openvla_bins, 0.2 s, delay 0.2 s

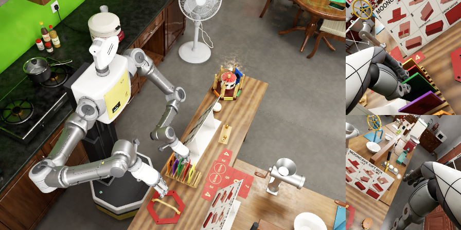R -87 290 1350, -1 60 80, 89 37 -26, 104, tips 9 -10 133, 25 112 135, 7 113 135, -11 113 131. L 51 276 1934, -1 60 80, -90 -35 26, 0, tips 17 -41 134, 26 -57 135, 6 -57 135, -11 -44 66. Base. Camera 1898, 1 -60 -80

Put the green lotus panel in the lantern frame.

128 128 128 128 128 128 255 128 128 128 128 128 128 128 128 128 128 128 128 129 105 97 128 128 128 0 128 128 128 128 128 128 128 128 128 128 127 126 128 128 128
